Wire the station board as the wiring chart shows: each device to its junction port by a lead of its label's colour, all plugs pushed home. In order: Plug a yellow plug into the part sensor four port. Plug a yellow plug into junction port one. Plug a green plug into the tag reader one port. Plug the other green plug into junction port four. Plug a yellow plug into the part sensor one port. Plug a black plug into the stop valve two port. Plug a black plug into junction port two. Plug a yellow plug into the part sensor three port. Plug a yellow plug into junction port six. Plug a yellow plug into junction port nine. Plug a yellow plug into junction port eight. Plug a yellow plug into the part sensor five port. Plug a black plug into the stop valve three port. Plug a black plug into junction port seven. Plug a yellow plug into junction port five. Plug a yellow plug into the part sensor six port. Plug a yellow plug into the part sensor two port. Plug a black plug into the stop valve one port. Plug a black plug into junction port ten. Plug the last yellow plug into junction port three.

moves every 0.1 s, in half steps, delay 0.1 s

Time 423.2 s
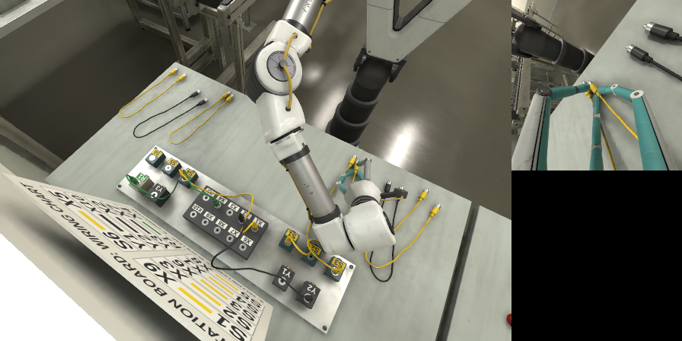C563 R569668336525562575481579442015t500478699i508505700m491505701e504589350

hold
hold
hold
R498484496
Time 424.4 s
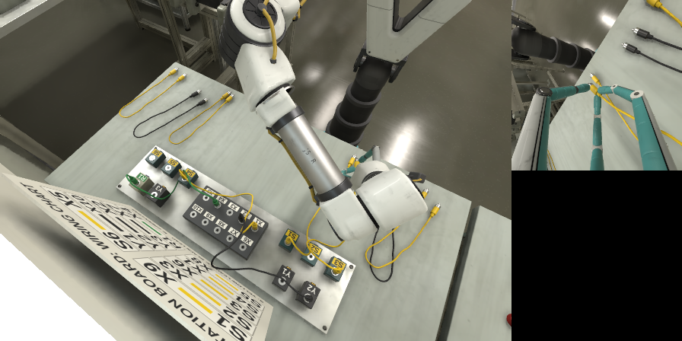C563 R562648328519580557463560429015t500478699i508504700m491507700e494568352

R453428469469514527500e473408529
R447434466469514527500e477410532
R441438468469514527500
R435444465467514525500
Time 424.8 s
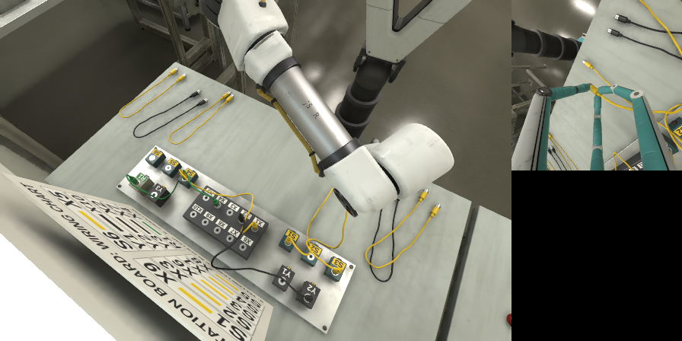C563 R552637321510591540449539423015t500478699i508504700m491507700e489552357

R431450467467514525500
R429456463467514527500
R430460461469514527500
R430464461467514527500
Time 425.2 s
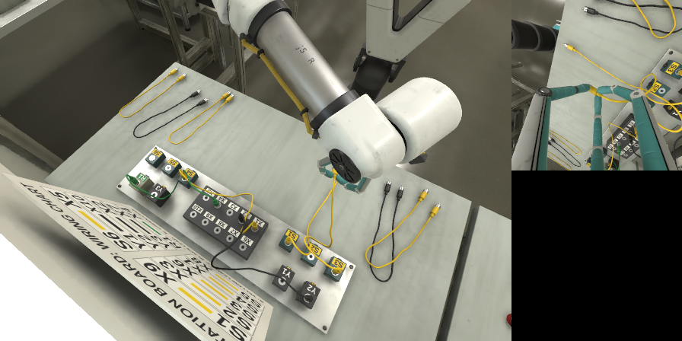C563 R539629314498598521439516422015t500478699i508503699m491508701e485540364

R430468461467512527500
R430474461467512527500e493454531
R432478459467514527500e498458524
R432482457467514527500e500464522
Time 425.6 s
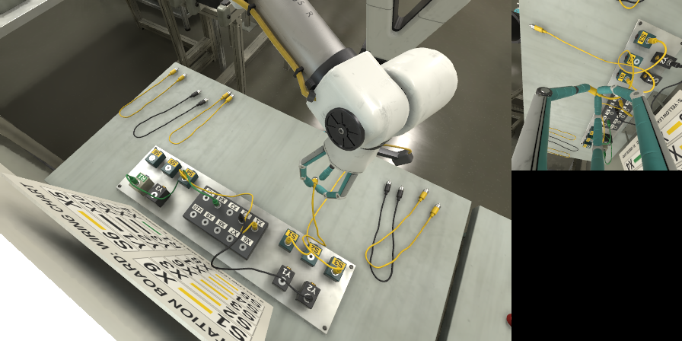C563 R526624306484599503432492427015t500478699i508503699m491508701e483532369

R430484455467514527500e500470518
R428492455467514527500e501478514
R426500454467514527500e501484510
R426510454467514527500e504490504
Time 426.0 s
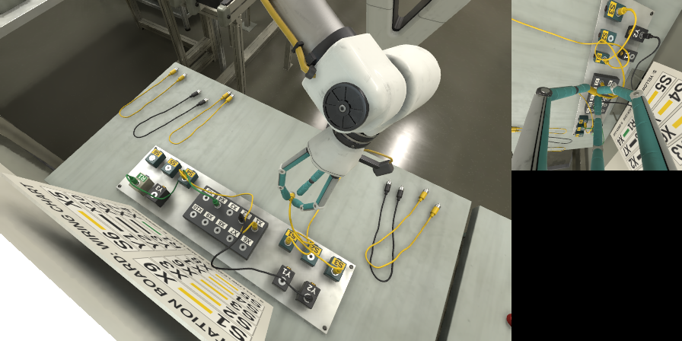C563 R513622297469594487430468437015t500478699i507503699m491508701e483526373

R428520457467512527500e506498497
R432532459467512527500e509504487
R436546457469512525500
R440564458478510518500e497548472
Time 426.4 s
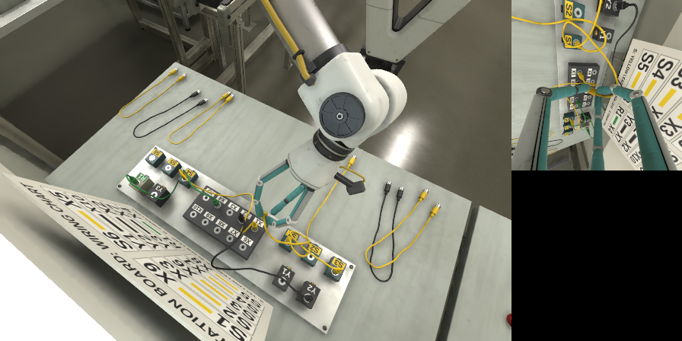C563 R499626288454584473432446450015t500478699i507502699m491509701e484525372

R444580460487506511500e483576474
R455582467
R470576479
R487556487
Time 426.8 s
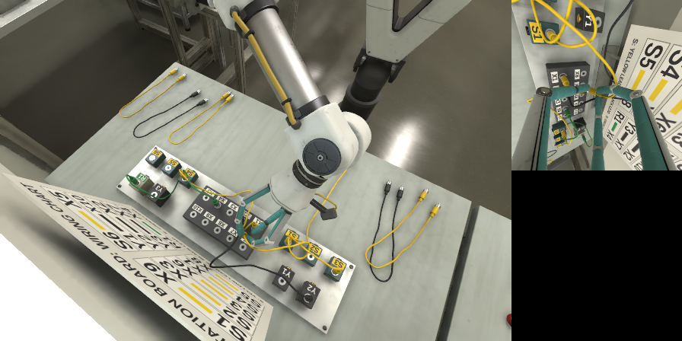C563 R489639281448579468433439457015t500478699i507502699m491509701e483534368

R497540492
R501524494
R502514498
hold
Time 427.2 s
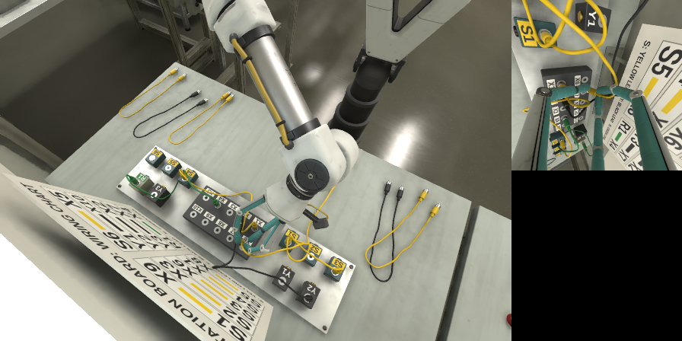C563 R488646279448579468434439457015t500478699i507502699m491509701e483540365

hold
hold
R502498500498502500500
R502498500492508497500
R502498500484516496500
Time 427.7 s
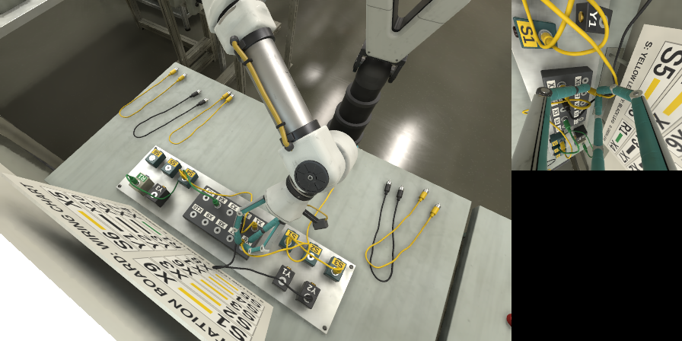C563 R488646279448579468434439457015t500478699i507502699m491509701e483541365

R502500502480524496500
R504500502476526496500
R504502502477528494500
R504502502477526494500
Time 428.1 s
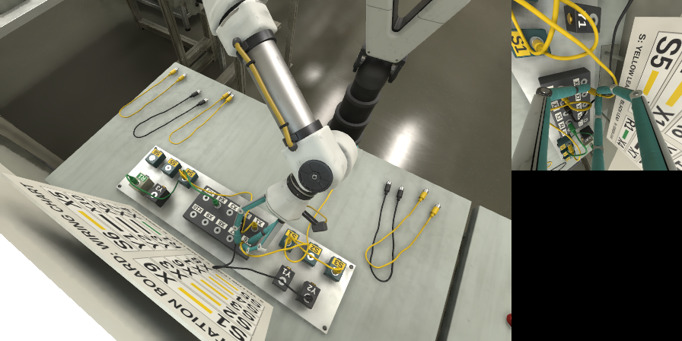C563 R487647279446577466428437472015t500478699i507502699m491509701e483541364

R502500502477528494500
R504500502476526496500
R504500500476526496500
R504502500478526496500
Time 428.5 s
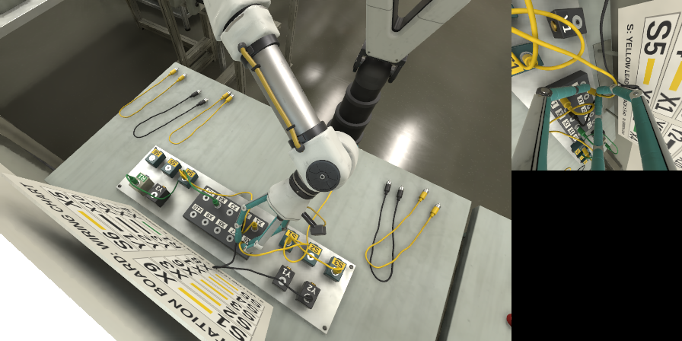C563 R487647279443574464423437493015t500478699i507502699m491509701e483543364

R502504500484518496500
R502506502492510497500
R502506502
R502506502
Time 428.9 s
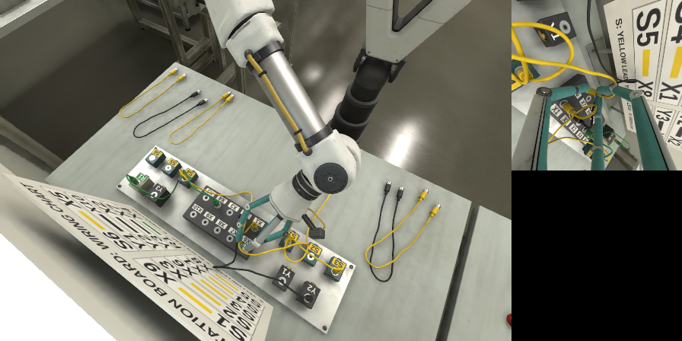C563 R487648279441572464421439508015t500478699i507502699m491509701e484545363

R502506502
hold
R502504502
hold
